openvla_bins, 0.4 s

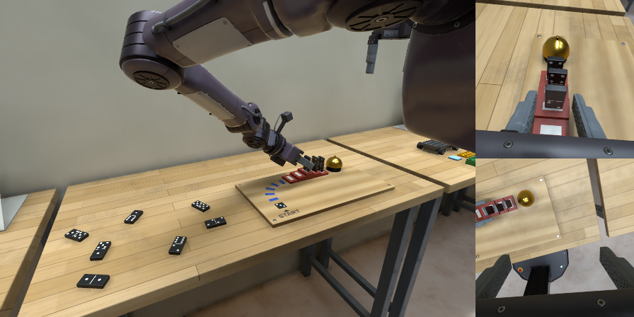R 419 -250 697, 3 93 38, 98 -11 19, 110. L 209 12 793, 76 39 52, 41 34 -85, 44. Base. Camera 379, -2 -93 -38

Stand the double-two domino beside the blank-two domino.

128 128 128 128 128 128 255 122 124 123 128 128 128 101 128 128 128
